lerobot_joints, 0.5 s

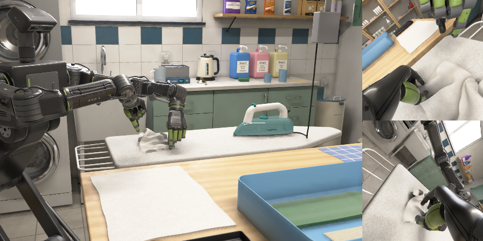R joints 86 16 -79 74 121 -66 -76, 493 81 107, 17 29 -94, -53 83 16, 17, tips 15 24 125, 15 69 125, 7 44 74, -10 40 66, -21 39 59. L joints 75 41 -72 71 100 -66 -32, 579 189 15, -10 -4 -99, -54 84 2, 5, tips 15 -36 124, 15 -68 125, 7 -44 75, -10 -40 66, -21 -39 60. Torso joints 379. Camera 1248 -1046 462, -44 87 -24, 89 45 1
{"right_j1.pos": 86.1, "right_j2.pos": 16.0, "right_j3.pos": -78.9, "right_j4.pos": 73.7, "right_j5.pos": 120.8, "right_j6.pos": -65.9, "right_j7.pos": -75.9, "right_grip.pos": 18, "right_thumb_x.pos": 14.8, "right_thumb_y.pos": 24.3, "right_thumb_z.pos": 124.7, "right_index_x.pos": 15.3, "right_index_y.pos": 68.8, "right_index_z.pos": 125.5, "right_middle_x.pos": 6.5, "right_middle_y.pos": 43.6, "right_middle_z.pos": 73.9, "right_ring_x.pos": -9.6, "right_ring_y.pos": 39.9, "right_ring_z.pos": 65.7, "right_little_x.pos": -21.2, "right_little_y.pos": 39.3, "right_little_z.pos": 59.4, "left_j1.pos": 75.0, "left_j2.pos": 40.8, "left_j3.pos": -72.2, "left_j4.pos": 71.1, "left_j5.pos": 100.0, "left_j6.pos": -65.5, "left_j7.pos": -31.8, "left_grip.pos": 5, "left_thumb_x.pos": 15.4, "left_thumb_y.pos": -36.1, "left_thumb_z.pos": 124.3, "left_index_x.pos": 15.2, "left_index_y.pos": -68.4, "left_index_z.pos": 125.2, "left_middle_x.pos": 6.6, "left_middle_y.pos": -43.6, "left_middle_z.pos": 74.6, "left_ring_x.pos": -9.8, "left_ring_y.pos": -40.5, "left_ring_z.pos": 65.9, "left_little_x.pos": -21.3, "left_little_y.pos": -39.3, "left_little_z.pos": 59.8, "t1.pos": 379.1}

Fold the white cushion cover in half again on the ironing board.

{"right_j1.pos": 86.1, "right_j2.pos": 16.0, "right_j3.pos": -78.9, "right_j4.pos": 73.7, "right_j5.pos": 120.8, "right_j6.pos": -65.9, "right_j7.pos": -75.9, "right_grip.pos": 17, "right_thumb_x.pos": 14.9, "right_thumb_y.pos": 25.2, "right_thumb_z.pos": 123.9, "right_index_x.pos": 15.2, "right_index_y.pos": 68.9, "right_index_z.pos": 125.4, "right_middle_x.pos": 6.5, "right_middle_y.pos": 43.6, "right_middle_z.pos": 74.0, "right_ring_x.pos": -9.6, "right_ring_y.pos": 39.9, "right_ring_z.pos": 65.8, "right_little_x.pos": -20.6, "right_little_y.pos": 39.6, "right_little_z.pos": 59.4, "left_j1.pos": 75.1, "left_j2.pos": 40.9, "left_j3.pos": -72.2, "left_j4.pos": 71.0, "left_j5.pos": 100.0, "left_j6.pos": -65.7, "left_j7.pos": -31.9, "left_grip.pos": 0, "left_thumb_x.pos": 15.4, "left_thumb_y.pos": -43.2, "left_thumb_z.pos": 124.5, "left_index_x.pos": 15.2, "left_index_y.pos": -69.4, "left_index_z.pos": 125.2, "left_middle_x.pos": 6.5, "left_middle_y.pos": -43.6, "left_middle_z.pos": 74.7, "left_ring_x.pos": -9.8, "left_ring_y.pos": -40.5, "left_ring_z.pos": 66.0, "left_little_x.pos": -21.1, "left_little_y.pos": -39.3, "left_little_z.pos": 59.9, "t1.pos": 379.1}
